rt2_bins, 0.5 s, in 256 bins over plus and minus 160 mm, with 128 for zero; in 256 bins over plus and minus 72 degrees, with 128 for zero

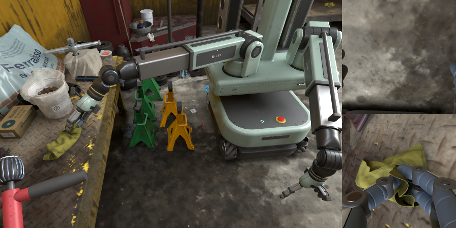R 365 -900 490, 38 -69 -62, -79 10 -60, 0, tips 0 -5 147, 12 6 147, -12 7 148. L 566 -18 196, 0 0 -100, 0 -100 0, 126, tips 0 75 145, 12 -74 147, -12 -74 147. Camera 916 -546 1024, -73 3 -68, 8 100 -4

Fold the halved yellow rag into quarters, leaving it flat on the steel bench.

0 132 131 127 115 145 155 255 128 128 128 128 128 128 128 128 128 128 128 128 128 128 128 0 128 128 128 128 128 128 128 128 128
